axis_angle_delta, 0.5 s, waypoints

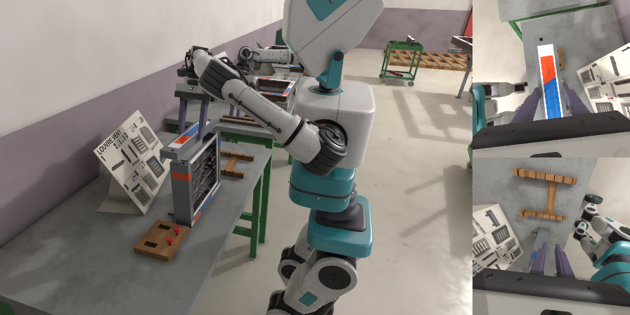R 441 -293 281, 1 48 -88, -100 1 0, 20. L 487 57 323, 0 35 -94, 100 -3 -1, 60. Base. Camera 47 966 772, 26 -84 -47, -95 -30 2

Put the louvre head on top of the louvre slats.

right position: 0.0 0.0 0.0; rotation: -0.99 0.17 -0.01 0.2
left position: -0.4 -4.7 -1.3; rotation: -0.13 -0.29 0.95 1.9; gripper: 5.0
base: 0.0 0.0 0.0
